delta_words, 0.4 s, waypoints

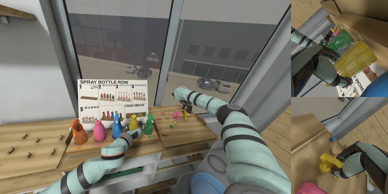R 346 431 588, 0 100 -1, 97 0 25, 16, tips 13 25 105, 18 52 106, 4 54 105. L -23 384 380, -24 17 95, -97 0 -25, 48, tips 13 -8 104, 18 -69 105, 4 -68 105. Base. Head -31 19. Camera 489, 5 49 87, 99 -10 0

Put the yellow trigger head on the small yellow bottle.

R left 1 tipaway 0 close 4t500501500i500497500m500495500 L right 0 close 4t500499500i500500500m500505500 B500500500
